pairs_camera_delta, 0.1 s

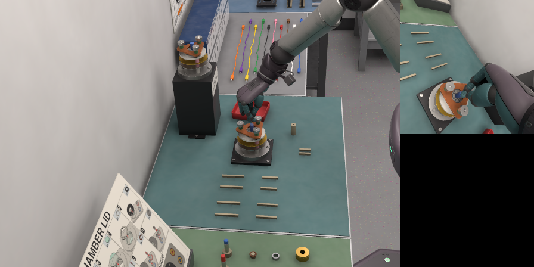R 161 -44 1784, 6 80 59, -93 26 -25, 0, tips 9 51 120, 19 39 120, 7 45 63, -10 44 56, -21 42 51. Base. Camera 1180, -8 -80 -60

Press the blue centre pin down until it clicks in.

position x=+0 y=+0 z=+0 thumb thumb_x=+6 thumb_y=-12 thumb_z=+3 index index_x=-2 index_y=+15 index_z=+4 middle middle_x=+0 middle_y=-3 middle_z=+5 ring ring_x=+0 ring_y=-3 ring_z=+6 little little_x=+0 little_y=-2 little_z=+5 | base forward=+0 left=+0 turn_left=+0.0
